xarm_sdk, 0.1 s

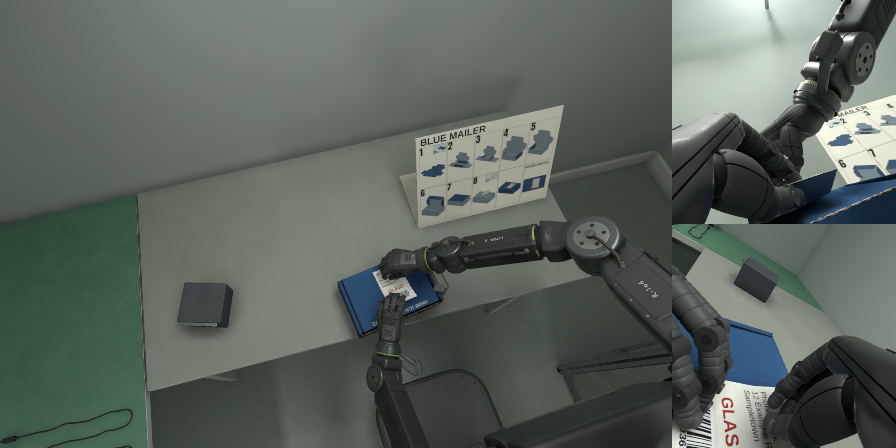R 494 108 890, -3 29 -96, 49 84 24, 3, tips 13 33 104, 18 48 105, 4 48 105, -11 49 103, -23 51 92. L 423 100 897, 72 -56 -41, -50 -2 -87, 0, tips 13 -33 105, 18 -45 106, 4 -46 105, -10 -50 102, -22 -46 91. Base. Camera 232 302 1947, 39 -9 -92, -29 -96 -3
right.set_servo_cartesian([493.7, 108.2, 890.4, 166.2, -9.6, 152.2])
right.set_gripper_position(31)
right.move_thumb(13.1, 32.6, 104.1)
right.move_index(17.7, 48.2, 105.2)
right.move_middle(3.6, 48.1, 105.4)
right.move_ring(-10.9, 48.8, 102.5)
right.move_little(-23.0, 50.7, 92.0)
left.set_servo_cartesian([422.8, 99.6, 896.7, -115.1, -17.0, -119.9])
left.set_gripper_position(0)
left.move_thumb(12.9, -33.3, 104.8)
left.move_index(17.8, -45.3, 105.7)
left.move_middle(3.7, -45.6, 104.7)
left.move_ring(-10.0, -50.0, 101.9)
left.move_little(-22.4, -46.1, 91.4)
base.move(0.0, 0.0, 0.0)

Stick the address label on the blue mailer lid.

right.set_servo_cartesian([493.7, 108.6, 884.9, 166.1, -9.7, 152.3])
right.set_gripper_position(115)
right.move_thumb(11.1, 25.1, 106.0)
right.move_index(17.8, 47.6, 105.7)
right.move_middle(3.6, 48.7, 105.2)
right.move_little(-22.9, 50.1, 91.9)
left.set_servo_cartesian([423.8, 100.0, 896.4, -115.2, -17.0, -119.9])
left.set_gripper_position(76)
left.move_thumb(12.9, -26.8, 104.3)
left.move_index(17.8, -51.3, 105.2)
left.move_middle(3.7, -52.1, 104.7)
left.move_ring(-10.0, -56.5, 101.9)
left.move_little(-22.4, -51.1, 91.4)
base.move(0.0, -0.1, 0.0)
